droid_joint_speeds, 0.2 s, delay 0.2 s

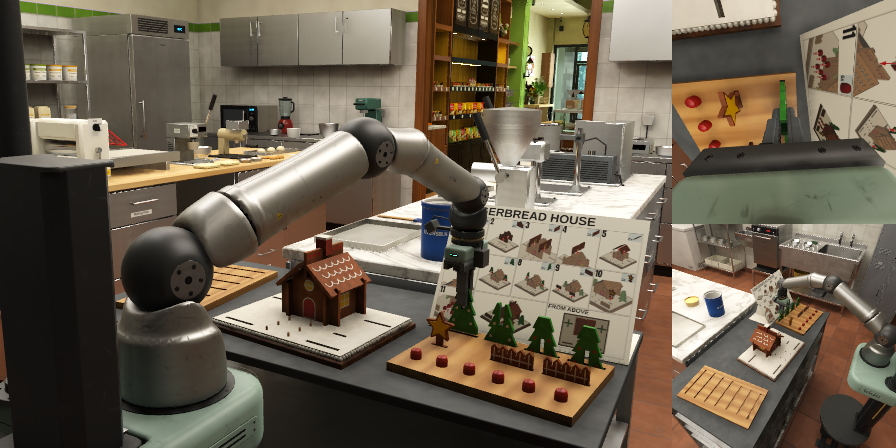R joints 18 63 9 52 -9 66 -93, 715 -176 95, 0 0 -100, 99 -13 0, 8. Torso joints 581. Base. Camera -562 -598 525, 85 49 -20, 50 -87 1

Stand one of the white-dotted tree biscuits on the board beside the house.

[-0.09, -0.19, 0.02, -0.14, 0.02, 0.33, 0.07, 0.93, 0.000, 0.000, 0.000, 0.00]
